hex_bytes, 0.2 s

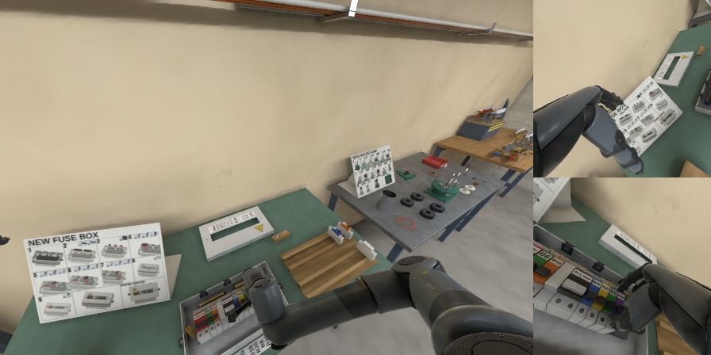R -51 680 288, 0 100 1, -32 -1 95, 25, tips 16 18 123, 26 74 125, 6 45 64, -14 43 57. L -545 302 164, 0 100 0, -1 0 -100, 96, tips 17 13 122, 29 -106 123, 6 -107 125, -18 -107 121. Base. Head -14 34. Camera 1604, 0 56 83, 100 0 0

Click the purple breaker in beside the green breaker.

7FF7FE7EA800800800E558027F080D80780D8088008008008017FB810800800800800800800000800800800800800800800800800800800800800800800800800
